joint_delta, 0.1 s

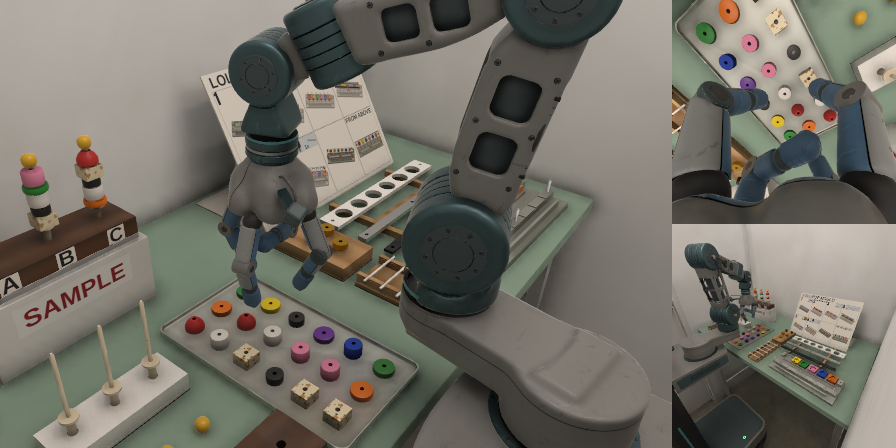R joints 8 -29 -18 137 0 61 9, 429 57 987, 0 0 -100, 98 21 0, 55, tips 0 -37 158, 51 0 163, 0 37 158, 23 0 99. Torso joints 585. Base. Camera 5 511 1434, 50 -69 -52, -79 -61 4

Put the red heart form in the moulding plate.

R439501546456494493544501t500500500i496500499m500500500r500500500 B500500500
